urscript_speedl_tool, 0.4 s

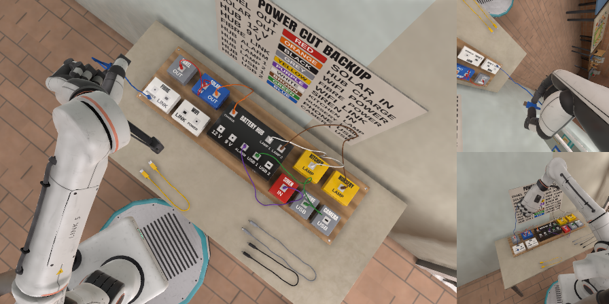R -247 643 285, 13 48 87, -79 58 -20, 2, tips 25 50 154, 26 82 157, 9 64 89, -14 61 79, -31 59 72. Base. Camera 1277, 0 99 15, 100 0 0

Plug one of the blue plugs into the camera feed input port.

speedl(in_tool([0.000, 0.000, 0.000, 0.00, 0.00, 0.00]), a=5)
rq_move(254)
set_thumb([0.000, 0.000, 0.000])
set_index([0.000, 0.000, 0.000])
set_middle([0.000, 0.000, 0.000])
set_ring([0.000, 0.000, 0.000])
set_little([0.000, 0.000, 0.000])
set_base([0.000, 0.000, 0.000])
